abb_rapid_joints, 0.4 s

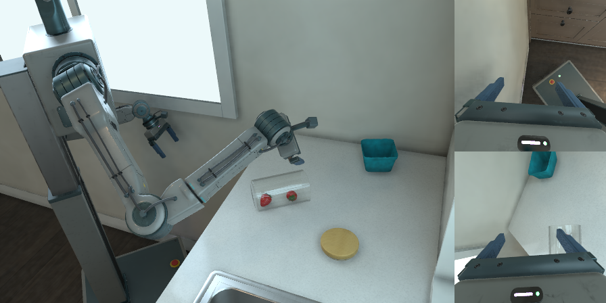R joints 16 56 100 85 -74 24, 599 -439 1119, 51 51 -69, -5 -78 -62, 110. L joints -31 3 125 18 -72 138, 308 198 811, 35 -26 -90, -67 -74 -5, 110. Torso joints 857. Camera 171 -1330 1798, 20 79 -57, 94 -33 -12
T_ROB_R: MoveAbsJ [16.5,55.6,99.8,85.0,-73.6,23.8], vmax, fine, tool0;
T_ROB_R: g_MoveTo 110.0;
T_ROB_L: MoveAbsJ [-31.5,3.3,125.0,17.7,-72.4,137.6], vmax, fine, tool0;
T_ROB_L: g_MoveTo 110.0;
Set_torso [857.0];

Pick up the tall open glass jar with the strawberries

T_ROB_R: MoveAbsJ [9.5,53.5,115.4,54.1,-89.1,31.8], vmax, fine, tool0;
